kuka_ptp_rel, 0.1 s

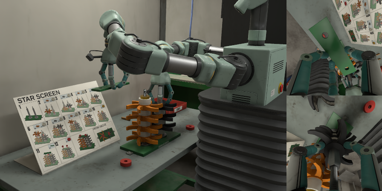R joints 95 -3 -88 94 -121 111 58, 402 115 955, 0 0 -100, -100 -6 0, 57, tips 0 -36 146, 32 18 146, -32 18 146. L joints 113 64 -91 102 -128 137 -12, 437 389 1079, 0 0 -100, 100 0 0, 38, tips 0 38 147, 14 -16 142, -14 -16 142. Torso joints 329. Base. Camera -348 1234 1331, 59 -77 -25, -80 -61 1

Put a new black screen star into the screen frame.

R: PTP_REL {A1 2.15, A2 -0.08, A3 1.42, A4 -0.93, A5 1.19, A6 1.87, A7 -1.48}
R: GRIP(73.3)
L: GRIP(23.4)
